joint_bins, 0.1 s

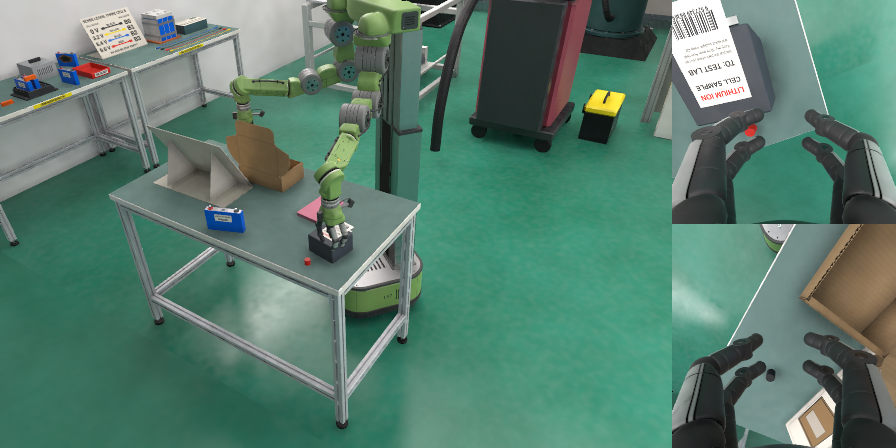R joints 3 -9 73 36 44 -124 -34, 534 -217 118, 0 0 -100, 26 97 0, 45, tips 18 -31 147, 18 30 146, -18 30 146, -18 -30 146. L joints 55 30 54 1 32 -103 -98, 401 657 117, 0 0 -100, -26 96 0, 45, tips 18 30 147, 18 -30 147, -18 -30 147, -18 30 147. Torso joints 772. Base. Camera 782 2010 1182, -23 -78 -58, -95 30 -3

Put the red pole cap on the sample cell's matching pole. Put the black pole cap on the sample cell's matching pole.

128 127 128 128 128 128 128 91 128 128 128 128 128 128 128 128 128 128 128 128 128 128 129 128 128 128 128 90 128 128 128 128 128 128 128 128 128 128 128 128 128 135 127 123
